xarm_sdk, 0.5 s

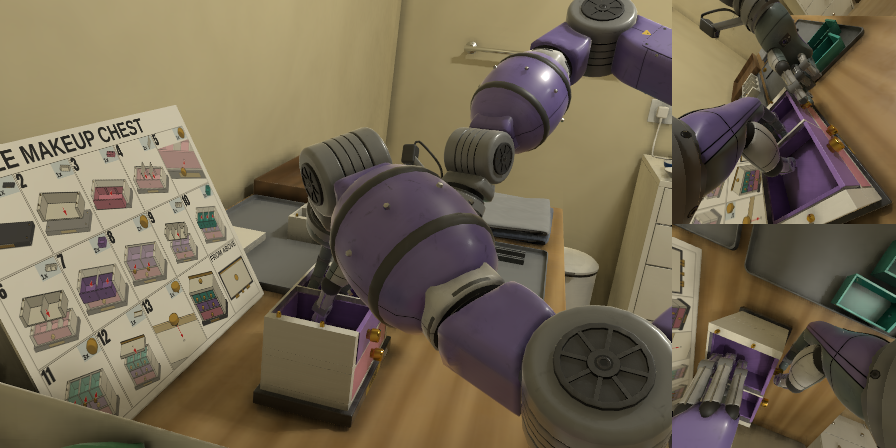R 529 -2 88, 26 90 -34, -4 -35 -94, 1, tips 15 35 124, 16 59 125, 7 45 63, -11 43 56. L 603 44 86, 26 -1 -97, 1 100 -1, 29, tips 15 -24 124, 21 -68 125, 4 -69 125, -13 -70 122. Base. Camera 419 728 426, 24 -92 -32, -95 -28 9
right.set_servo_cartesian([529.4, -1.5, 88.5, -110.2, -3.3, -15.1])
right.set_gripper_position(13)
right.move_thumb(15.4, 35.5, 124.4)
right.move_index(15.7, 59.0, 125.5)
right.move_middle(6.7, 45.0, 63.1)
right.move_ring(-10.8, 43.3, 55.8)
left.set_servo_cartesian([602.7, 43.6, 86.1, -179.7, 15.1, 179.6])
left.set_gripper_position(261)
left.move_thumb(14.9, -24.1, 124.0)
left.move_index(20.9, -68.2, 124.7)
left.move_middle(3.6, -68.9, 125.1)
left.move_ring(-12.8, -69.9, 122.0)
base.move(0.0, 0.0, 0.0)

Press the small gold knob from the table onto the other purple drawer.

right.set_servo_cartesian([530.3, -1.0, 88.4, -110.2, -3.3, -15.0])
right.set_gripper_position(0)
right.move_thumb(16.7, 48.2, 120.3)
right.move_index(17.8, 45.8, 121.0)
right.move_middle(6.7, 45.1, 63.1)
right.move_ring(-10.8, 43.4, 55.8)
left.set_servo_cartesian([603.6, 44.5, 74.6, -180.0, 15.0, 179.5])
left.set_gripper_position(277)
left.move_thumb(14.9, -24.6, 123.7)
left.move_index(20.7, -71.1, 125.7)
left.move_middle(3.6, -69.0, 125.1)
base.move(0.2, 0.0, 0.0)
